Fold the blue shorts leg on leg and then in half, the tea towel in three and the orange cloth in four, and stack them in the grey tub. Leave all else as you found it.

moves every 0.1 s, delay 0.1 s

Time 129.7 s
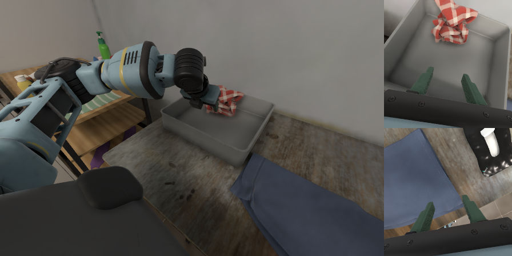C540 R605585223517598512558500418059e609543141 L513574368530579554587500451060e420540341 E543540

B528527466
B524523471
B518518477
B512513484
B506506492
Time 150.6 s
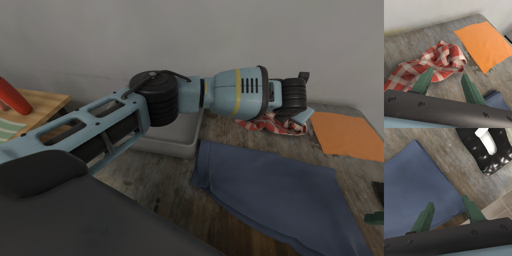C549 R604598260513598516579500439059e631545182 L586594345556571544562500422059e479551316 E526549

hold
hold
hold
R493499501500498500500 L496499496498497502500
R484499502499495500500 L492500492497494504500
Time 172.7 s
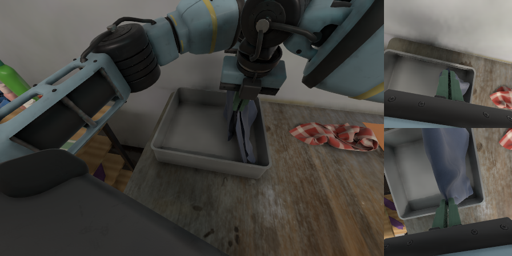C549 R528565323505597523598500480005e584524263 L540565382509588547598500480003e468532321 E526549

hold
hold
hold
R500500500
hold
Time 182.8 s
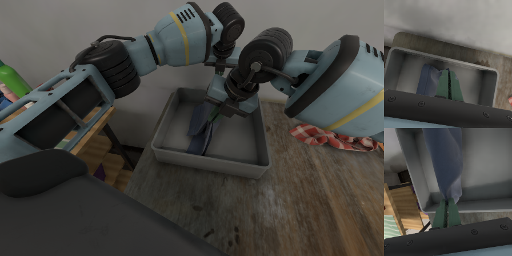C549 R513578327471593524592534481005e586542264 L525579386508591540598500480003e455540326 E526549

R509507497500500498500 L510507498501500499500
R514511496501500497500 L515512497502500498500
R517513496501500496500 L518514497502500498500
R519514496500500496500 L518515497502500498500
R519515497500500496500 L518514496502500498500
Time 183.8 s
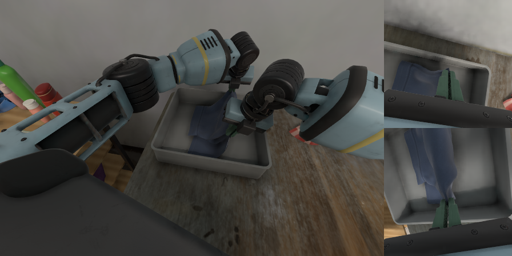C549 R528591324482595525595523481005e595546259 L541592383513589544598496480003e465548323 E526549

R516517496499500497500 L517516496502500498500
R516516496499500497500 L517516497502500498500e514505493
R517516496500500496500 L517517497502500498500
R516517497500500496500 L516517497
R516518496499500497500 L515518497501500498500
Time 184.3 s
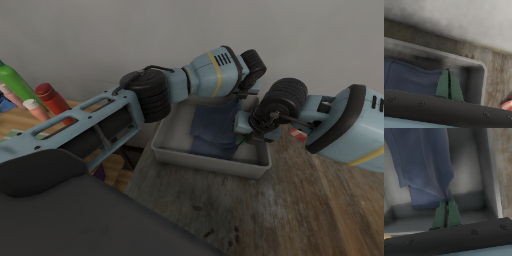C549 R538601321489597524597516480005e599549255 L551602381516587547598493480003e473551319 E526549

R515518496499500497500 L515518498
R514519497499500497500 L514518498501500499500
R514519497499500497500 L514519497
R513520497499500497500 L512519498
R509516498500500498500 L510516499
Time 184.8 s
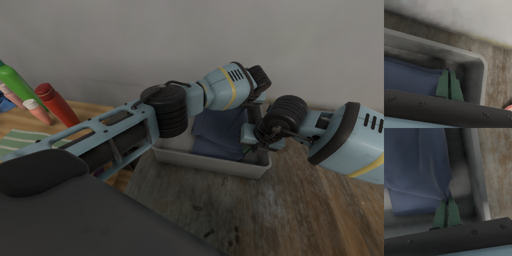C549 R546612320494597522597510480005e602553252 L558612379517586547598491480003e484556312 E526549

R506510499 L506512499
R503505499500500499500 L503506499
hold
hold
hold
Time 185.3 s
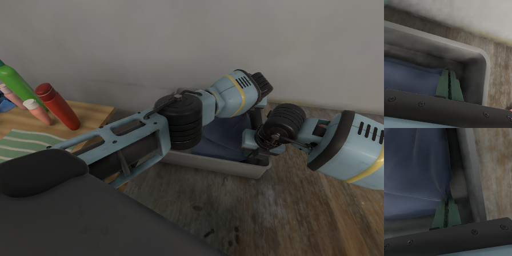C549 R548616319496597522598509480005e603555251 L560616379517586548598491480003e492557305 E526549

R501500500500500500515 L501500501500500500506
R502499500500500500509 L501500501500500500511
L502500499
R501499500 L501500499500500500507
R501499500500500500507 L501499500
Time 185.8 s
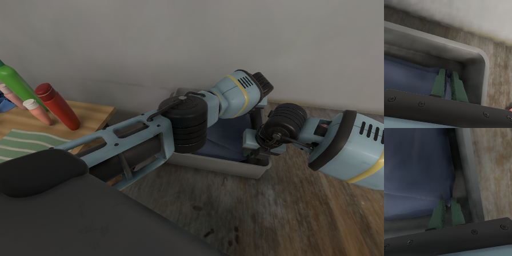C549 R548616319496597522598509480014e603555251 L561616379517586548598491480020e494557302 E526549

R501499500500500500514 L500499500500500500507
R501499500 L501499499
R501499500
hold
hold
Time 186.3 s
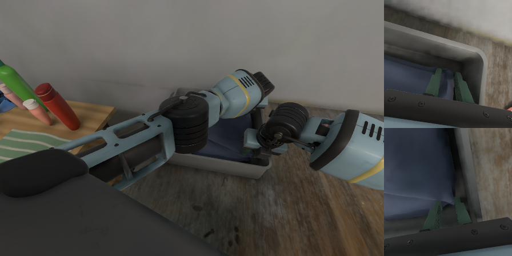C549 R549615319496597522598509480028e603555251 L561616379517586548598491480028e494556302 E526549

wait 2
R500493500 L501493500
R500486500500500500505 L501486500500500500505
R500477501 L498477498
R500470501 L494471495
R500468501 L491467493
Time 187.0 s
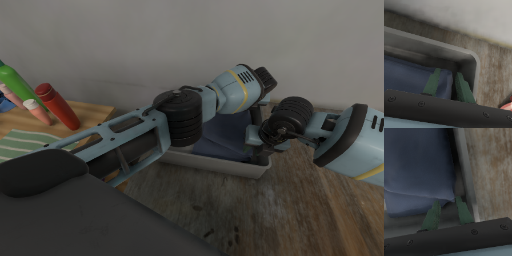C549 R549609319496597522598509480033e604552251 L561610378517586548598492480033e489555307 E526549

R502471500 L490467490
R505476498499500499500 L486470489499500501500
R509479497499500498505e504484497 L482472488499500502505e474485517
R512482496500500498500 L478475487499500503500
R514485493499500497504 L476477486498500503508
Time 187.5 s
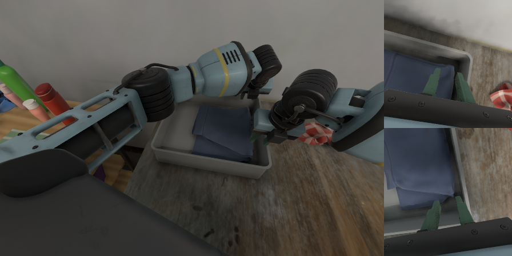C549 R551595319497598522598507480037e605543250 L554593373516586548598493480033e474549319 E526549

R515487492499500497500 L475478485498500503500
R517487493500500497503 L474481485498500504507
R518489492499500497500 L472483484498500504500
R518491491499500498500 L471485484498500503500
R519493491500500498500 L470487485497500502500
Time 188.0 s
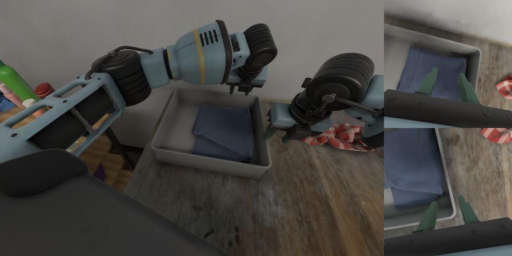C549 R559587315502598521598502480044e609539246 L540582365511588546598498480044e459544325 E526549

R519494491500500498503 L469489484497500502503e471494506
R518495490 L469492484497500502500e471494505
R518496489500501499500 L469493484497500501500
R518497489500502499500 L469494483497499501500
R518497490500502499500 L469494483497500501500
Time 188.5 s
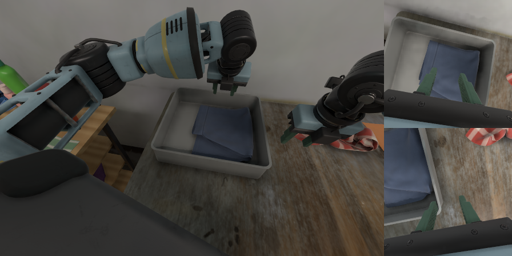C549 R569584309505598521598499480047e615537238 L524577357509590542598500480047e444542328 E526549

R518498489501502500500 L468495483497500501500
R518498488501502500503 L468496483497500501503
R518498488501503500500 L468496484497500501500
R518498488501503500500 L468497484497500501500e470496497
R519499488502503500500 L467498484497500500500e470498496
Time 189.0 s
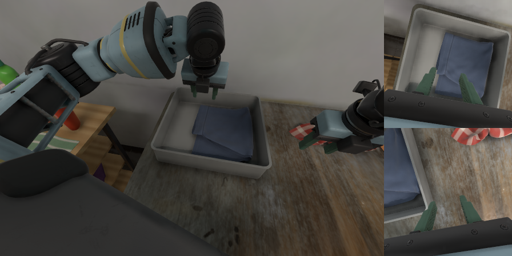C549 R579583303506597522597499476050e621537229 L507574348507592538598500480050e428542329 E526549

R519499488502503500500e508499480 L467498484497500500500e471501495
R515499489501503500500 L473499487497500501500e476501495
R511498493501502500500 L481498491e484499496
R506502496 L489501495498499501500e492501498
Le496498499
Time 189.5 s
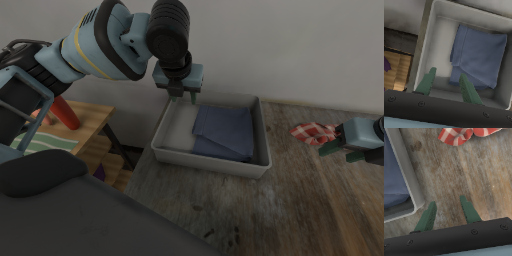C549 R588582297508597525596500471050e625537219 L491572341507594535598500480050e413541326 E526549

L500500500
L500500500500500500500
hold
B500499500
B500496501
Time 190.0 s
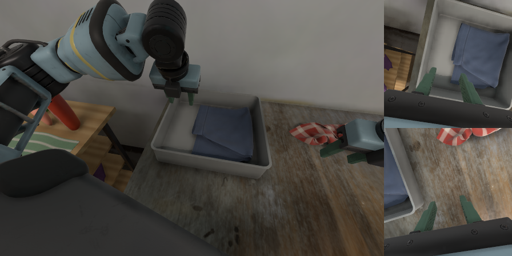C549 R588583297508597525596500471050e626537219 L490573340506594534598500480050e413541326 E526549

B500493502
B501490504
B501487505
B501484505
B501481506
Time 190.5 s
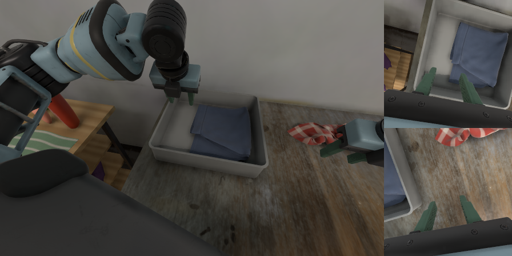C549 R588582297508597525596500471050e626537219 L490573340506594534598500480050e413541326 E526549

B502479507
B502476509
B502474509
B502471510
B502469510
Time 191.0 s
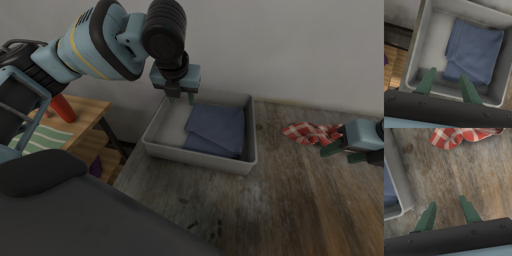C549 R588582297508597524596500471050e626537219 L491573340506594534598500480050e413541326 E526549

B502467511
B502466512
B503464513
B503463513
R501500500 B503462513
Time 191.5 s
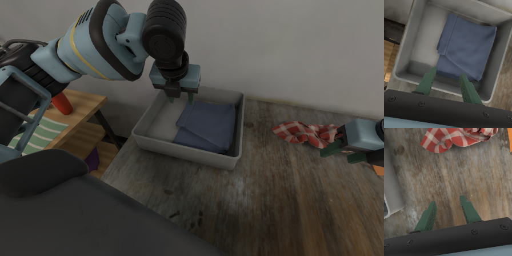C549 R588582297508597525596500471050e626537219 L491573340506594534598500480050e413541326 E526549

B503461513
B503461513
B502461513
B502461514
B503460514
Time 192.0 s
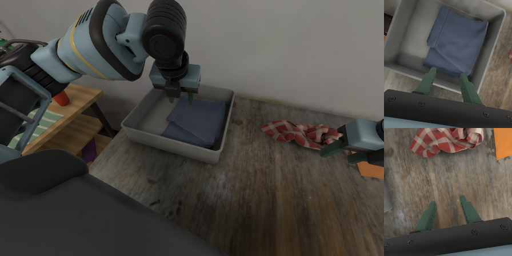C549 R588582297508597524596500471050e626537219 L490573340506594534598500480050e412541326 E526549

B503461514
B503462513
B503463513
B503464512
B502465512
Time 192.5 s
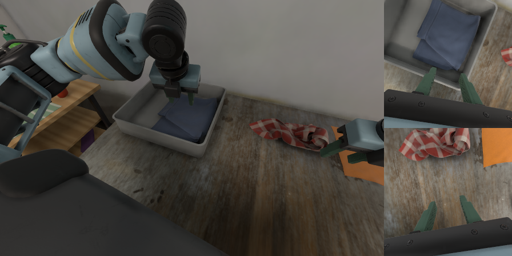C549 R588582297508597525596500471050e626537219 L490573340506594534598500480050e413541326 E526549

B502467511
B502469510
B502472509
B502474509
B502476509
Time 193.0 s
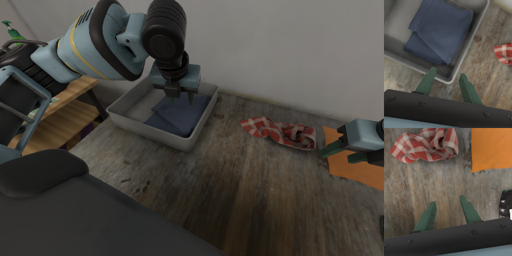C549 R588582297508597525596500471050e625537219 L490573340506594534598500480050e412541326 E526549

B501479508
B501482506
B501484505
B501487504
B501491503
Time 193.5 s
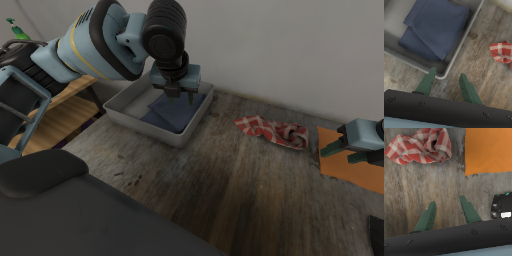C549 R588582297508597525596500471050e626537219 L490573340506594534598500480050e413541326 E526549

B500494502
B500497501
hold
hold
hold
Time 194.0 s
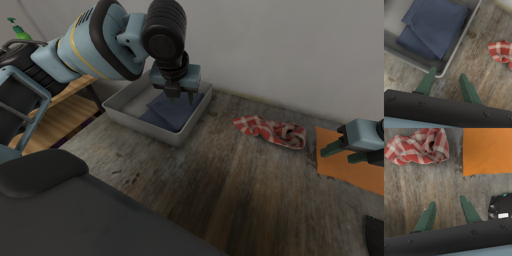C549 R588582297508597525596500471050e626537219 L490573340506594534598500480050e413541326 E526549

E490497
E465488
E434478
E413471
E412471
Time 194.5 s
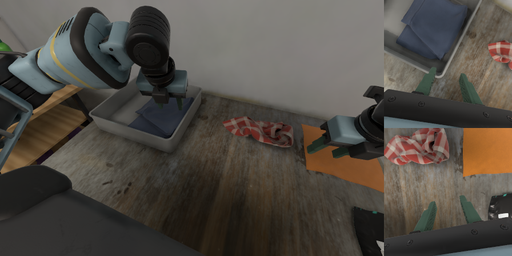C546 R580583307505597525598500482050e626538234 L478574338502594534600500492050e402542315 E519546

E434478
hold
hold
hold
hold
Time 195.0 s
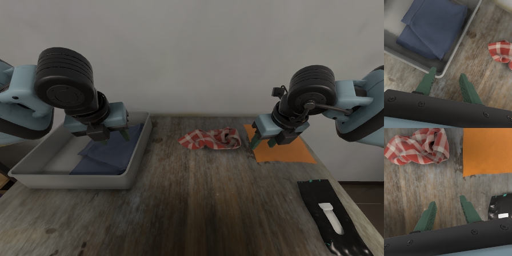C540 R551585328496597525599500515050e618540274 L444576325491594533597500524050e380544279 E500540

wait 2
L501500501
L504502506501504500500
L508505512502508500497
L513508519502512500507
L517510524503515500508
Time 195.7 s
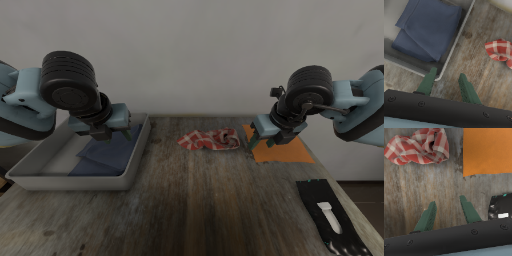C540 R550585328496597525599500515050e618540274 L446577328494593535598500517047e381545279 E500540

L519513526504517500500
L519514526504517499500
L519515526503517499500
L519515526503517499496
L520517525503517499500
